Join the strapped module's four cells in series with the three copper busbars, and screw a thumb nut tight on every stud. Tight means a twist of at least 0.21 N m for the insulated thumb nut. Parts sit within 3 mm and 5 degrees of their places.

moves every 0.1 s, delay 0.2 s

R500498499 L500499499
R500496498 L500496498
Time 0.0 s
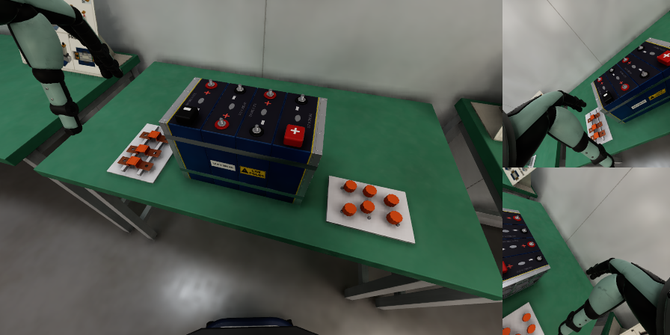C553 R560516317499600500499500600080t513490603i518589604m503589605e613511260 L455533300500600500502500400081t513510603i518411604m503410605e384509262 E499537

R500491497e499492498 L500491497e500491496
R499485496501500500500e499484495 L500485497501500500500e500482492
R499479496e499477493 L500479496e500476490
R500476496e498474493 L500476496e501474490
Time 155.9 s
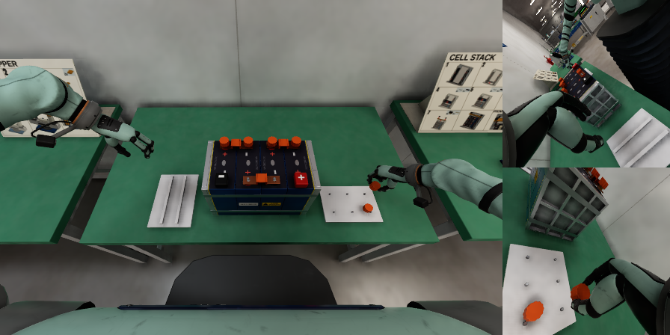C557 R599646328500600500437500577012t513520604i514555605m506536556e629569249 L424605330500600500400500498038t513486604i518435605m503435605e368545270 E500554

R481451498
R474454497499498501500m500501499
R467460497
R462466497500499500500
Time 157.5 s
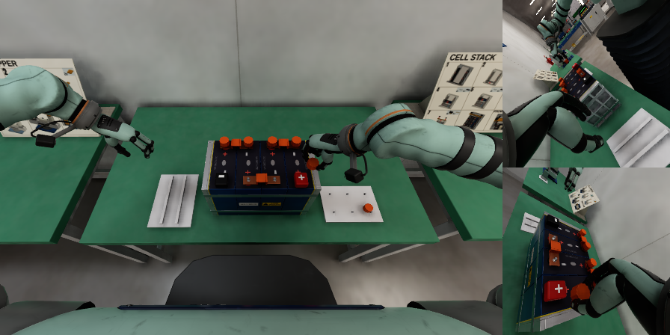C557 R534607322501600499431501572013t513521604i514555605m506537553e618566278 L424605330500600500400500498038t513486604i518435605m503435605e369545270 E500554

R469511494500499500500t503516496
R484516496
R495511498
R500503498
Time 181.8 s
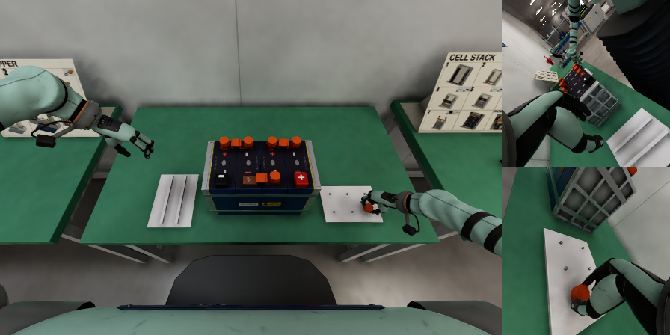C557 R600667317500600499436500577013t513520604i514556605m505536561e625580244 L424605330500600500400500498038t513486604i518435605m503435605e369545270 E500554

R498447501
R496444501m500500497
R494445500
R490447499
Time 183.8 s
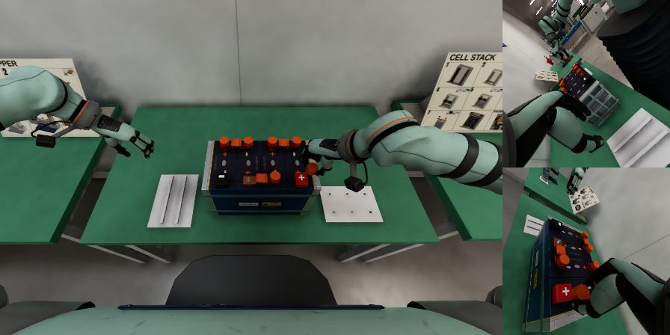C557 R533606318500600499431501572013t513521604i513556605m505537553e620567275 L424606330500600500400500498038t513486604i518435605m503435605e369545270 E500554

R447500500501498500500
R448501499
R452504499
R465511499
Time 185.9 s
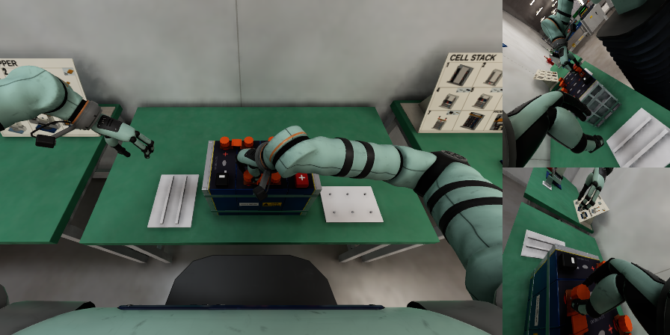C557 R496615318500600500430500571013t513521604i512556605m505537553e586582299 L424606330500600500400500498038t513486604i518435605m503435605e369545269 E500554

R501502499500501500500
R501500499500510500500
R502499499500520500500
R502499499500526500500
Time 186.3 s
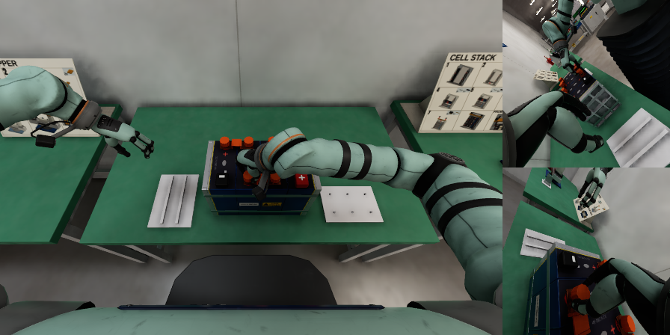C557 R496616319500600499432501573013t513521604i513556605m505537553e586583298 L424606330500600500400500498038t513486604i518435605m503435605e369545269 E500554

R502499500500529500500
R502498499501528500500
R502498499501524500500
R501499499500515500500
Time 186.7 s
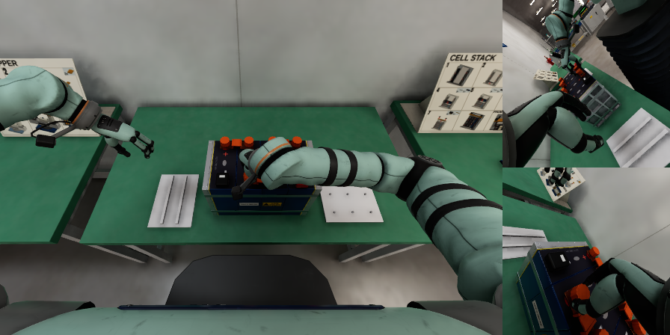C557 R496616319500600499465501594013t513521604i513556605m505537553e579587299 L424606330500600500400500498038t513486604i518435605m503435605e369545270 E500554

hold
hold
hold
R501499499500490500500
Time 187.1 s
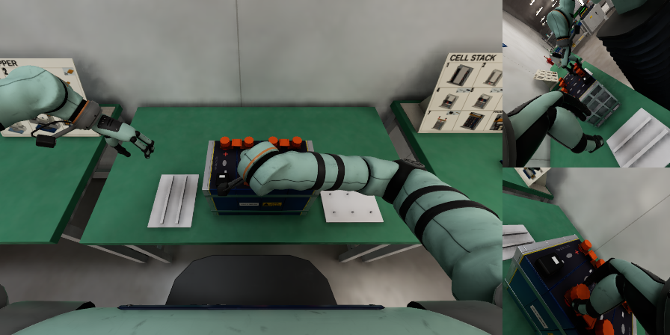C557 R496616319500600499483500599013t513521604i513556605m505537553e573589299 L424606330500600500400500498038t513486604i518435605m503435605e369545270 E500554

R501500499500480500500t500515496
R502500499500476500500
R502500499500479500500
R502500499500496500500
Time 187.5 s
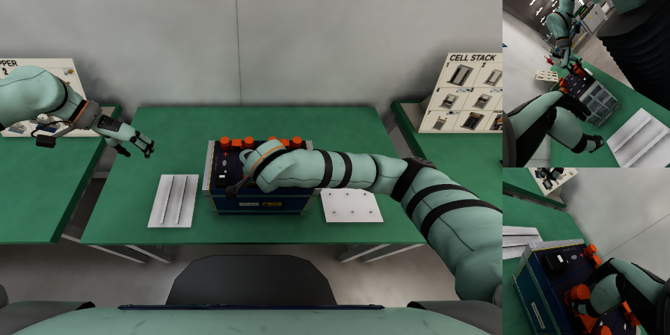C557 R496617319500600499465501593013t513521604i512556605m505537553e577588299 L424606330500600500400500498038t513486604i518435605m503435605e369545270 E500554

R502500499500514501500
R502501499500522501500
R502501499500522500500
R502500499500514500500
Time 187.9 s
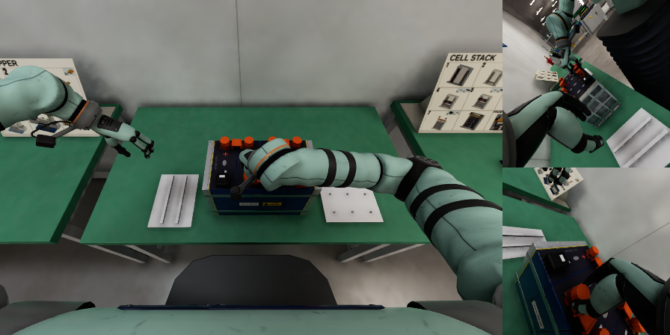C557 R496617319500600500466500594013t512521604i513556605m505537553e579587299 L424606330500600500400500498038t513486604i518435605m503435605e369545270 E500554

hold
hold
R502501499500501500500t501511497i502489497
R501501500t500504499i501496499
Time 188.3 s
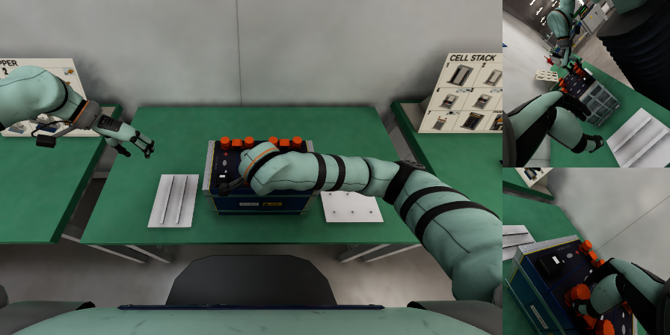C557 R496617319499600500482500598013t512521604i513556605m505537553e574590299 L425606330500600500400500498038t513486604i518435605m503435605e369545270 E500554

R496501506t500499500i500501500
R490500511t500499500i499502500
R484499508t501501500i499504501
R482500500i500503500
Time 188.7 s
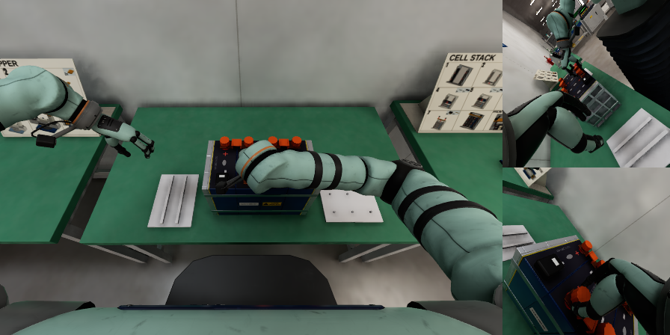C557 R494617321499600499483501599019t510515604i513555605m505537553e572590300 L424605330500600500400500498038t513486604i518435605m503435605e369545270 E500554

R491501485t501507499
R505499471t501503500i500501500m500499503
R524498476i500501500m500499506
R538497491i500501500m500499507
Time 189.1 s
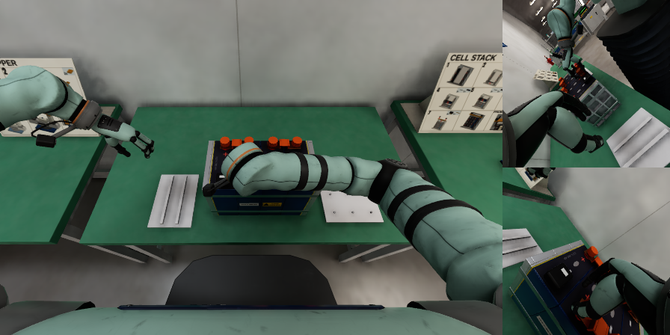C557 R490617317500600499483501599017t512518604i513559605m505537553e567590299 L424606330500600499400500498038t513486604i518435605m503435605e370545269 E500554

R537498511t501500500i499500500m500500505
R532499526i494488499m500500503
R507498527i498487499
R480498522i499497499m500500502
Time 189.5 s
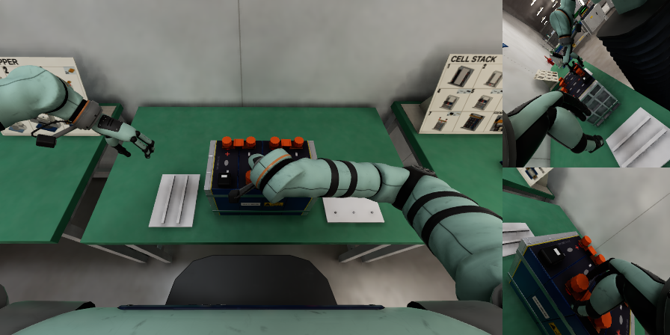C557 R503617317499600500482500598019t512519604i514565606m505536560e580591296 L425606330501600500400501498038t513486604i518435605m503435605e371545270 E500554

R463497507i499500500
R460497490i500501500
R473497475
R492497469t520512503e492507497
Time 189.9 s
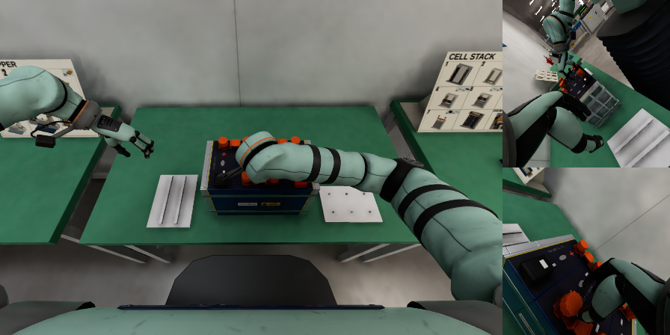C557 R493617324500600499483501598022t495513602i512560605m505536562e571589299 L424605330500600500400500498038t513486604i518435605m503435605e368545269 E500554

R517499479t510508500
R536500493t503502500
R538501510t500499500
R531502522i498491499
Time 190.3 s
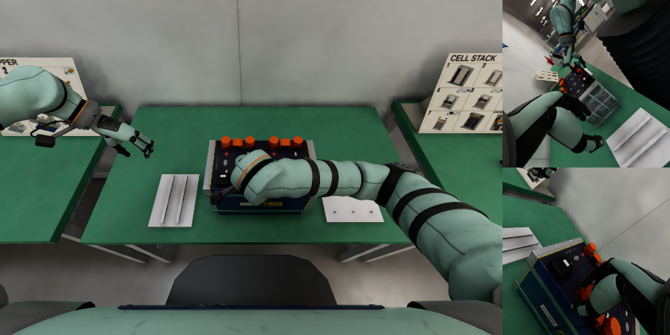C557 R495616315499600500483500598018t514519604i514563605m505536562e571591298 L425606330501600500400501498038t513486604i518435605m503435605e370545270 E500554

R506499523i499492499
R479497518i499498500
R463498504t500505500
R460500489i500501501
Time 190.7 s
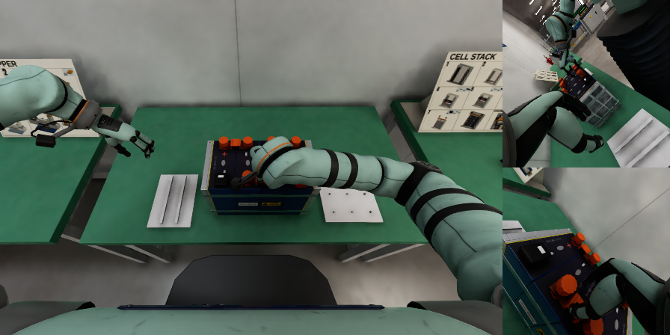C557 R500617323499600499483501599024t512511605i513560605m505536562e578589297 L424605330500600500400500498038t513486604i518435605m503435605e367545270 E500554

R474500476t512511500
R496500470t512515500
R522498477t503504500
R539497491t500499500e535498493
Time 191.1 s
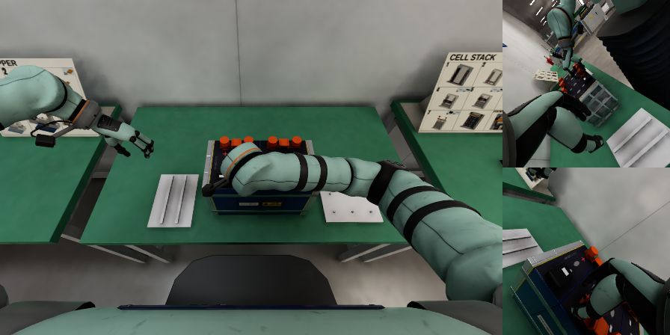C557 R489617319500600499483501599020t510515605i513561606m505536562e566591299 L424605330500600500400500498038t513486604i518435605m503435605e369545270 E500554

R538498510e537490497
R532499527i495492498
R508499528i497486498
R481500522i499496499
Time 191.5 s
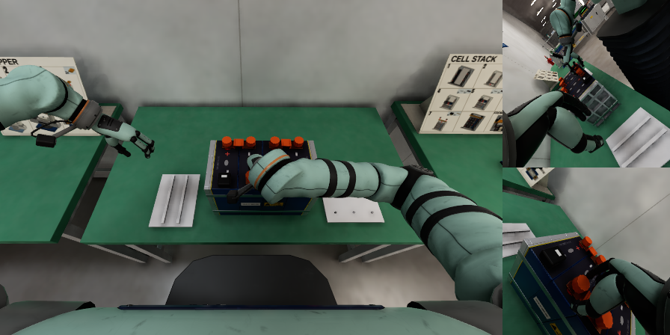C557 R502617317499600500482500598020t513519604i514566606m505536562e579591296 L425606330501600500400501498038t513486604i518435605m503435605e371545270 E500554

R464499505i499500500
R461500488t501512500
R476499476t508515500
R498498471t506513499
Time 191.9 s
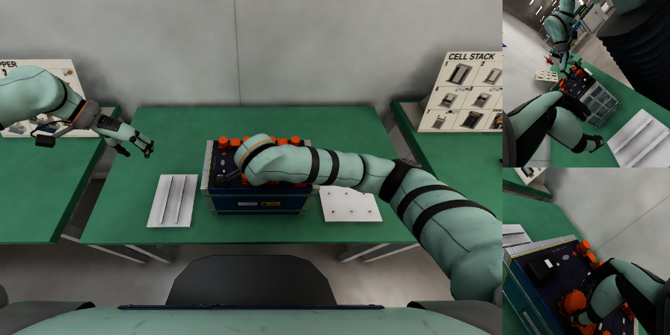C557 R492617323500600499483501598029t505506604i513560605m505536562e571589300 L424605330500600500400500498038t513486604i518435605m503435605e368545270 E500554

R525497479t502503499
R542497493t500498500
R539497511
R531498524i495487499
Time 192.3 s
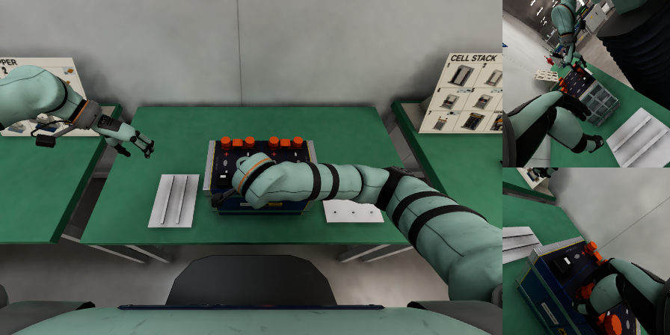C557 R495617313498600499482500598017t513521604i516566606m505536562e571593297 L425606330501600500400501498038t513486604i518435605m503435605e370545269 E500554

R505497525i499490499
R479497520i500497500
R463498504i500499500e465497512
R461498487i500501500
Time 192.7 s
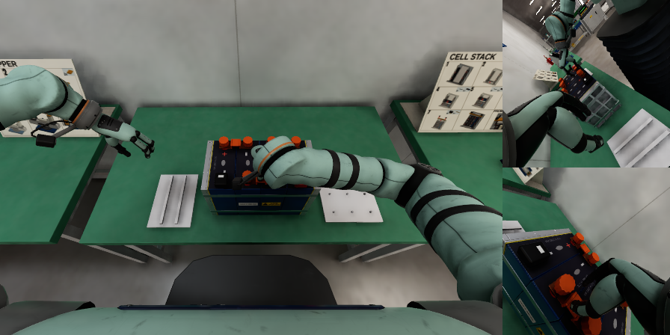C557 R500616323499600499483501599017t513518604i513560605m505536562e578590297 L424605330500600500400500498038t513486604i518435605m503435605e368545270 E500554

R473498474
R492498470t518512501
R518500478t506505500
R537501493t501501500
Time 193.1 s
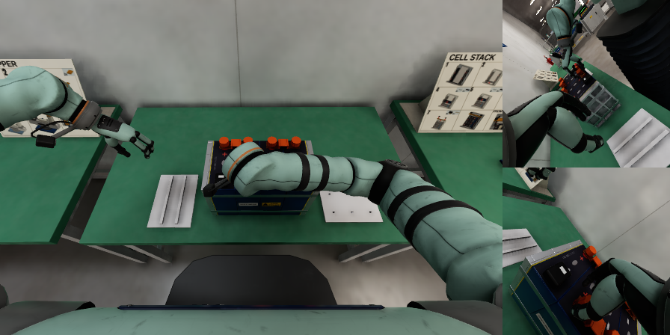C557 R489616317500600500483500599020t511516604i513561605m505536562e566591299 L424606330500600500400500498038t513486604i518435605m503435605e369545269 E500554

R539501511
R535502526i495494499
R511501526i497487499
R481500521i499496500
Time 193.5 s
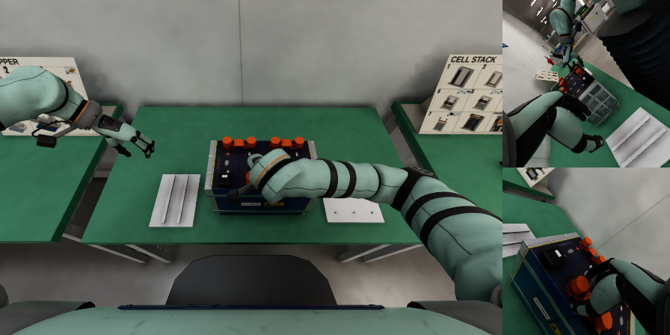C557 R503617317499600500482500598020t514519604i514566606m505536562e580592296 L425606330501600500400501498038t513486604i518435605m503435605e371545270 E500554

R462500506t500503500i499499500
R458500491t501510499
R474498479t507514500i500501500e476505501
R497497473t506513499
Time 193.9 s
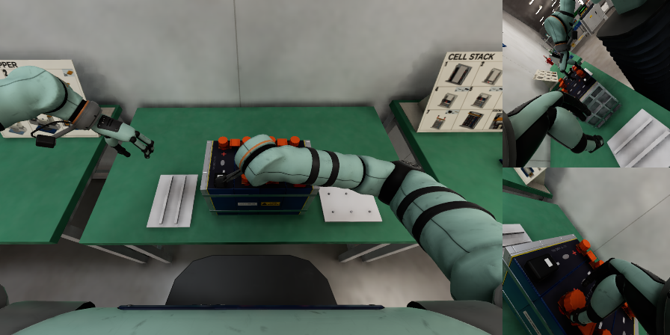C557 R492617323500600499483501598029t505506604i513560605m505536562e571590299 L424605330500600500400500498038t513486604i518435605m503435605e368545270 E500554

R523496478t502503500
R540497490t500499500
R538499508
R531501523t500498500i497487499
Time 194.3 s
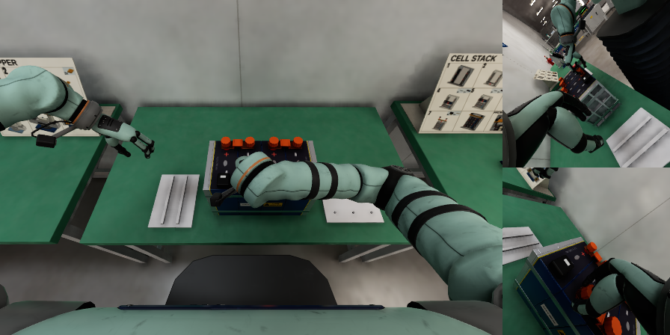C557 R495617314499600500483500598017t513521604i515565606m505536562e570593297 L425606330501600500400501498038t513486604i518435605m503435605e370545269 E500554

R506499526i499489499
R481498522t500499500i499497500
R465498506i499500500
R462498490t501511499
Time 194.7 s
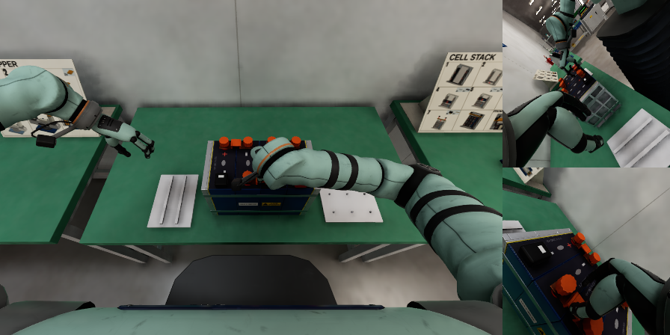C557 R500617323499600499483501599024t512511605i513559605m505536562e578590297 L424605330500600500400500498038t513486604i518435605m503435605e368545270 E500554

R476499476t507514500i500501500
R497499470t507515499
R522498476t502503500e518505493
R539498490t500499500
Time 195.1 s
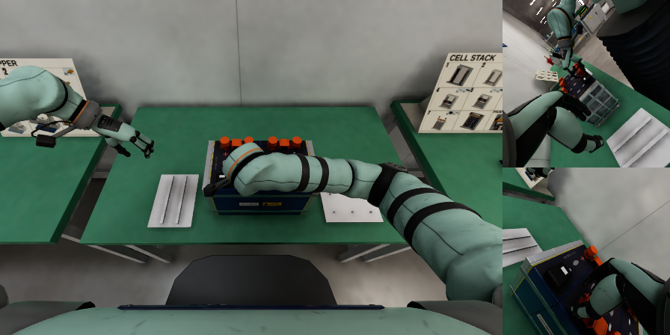C557 R490617317500600499483501599017t512518604i513560605m505536562e567592298 L424606330501600499400501498038t513486604i518435605m503435605e370545269 E500554

R537498509t499497501
R533499525i493490499
R521499518i496484498
Ri499495500
